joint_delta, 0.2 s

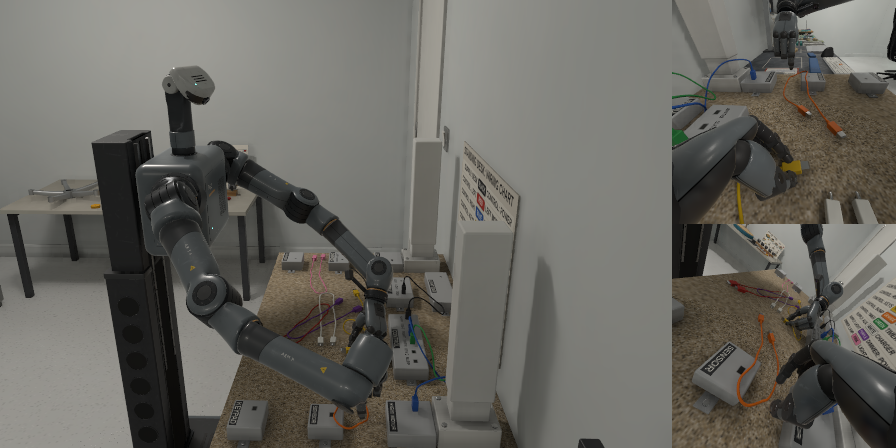R joints 29 53 -3 38 -96 99 64, 523 -472 75, 1 3 -100, 7 100 4, 11, tips 17 27 124, 25 66 125, 6 44 75, -13 40 66. L joints 65 9 -87 35 -46 52 137, 509 -161 15, -51 -14 -85, -40 91 9, 2, tips 19 -33 123, 24 -58 125, 6 -44 67, -13 -41 59. Torso joints 646. Base. Camera 497 -1399 808, -3 94 -34, 100 3 0

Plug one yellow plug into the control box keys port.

R501500500498500500499499t500500500i500500500m500500500r500500500 L499496500492501501496498t500496499i500505499m500500501r500500501
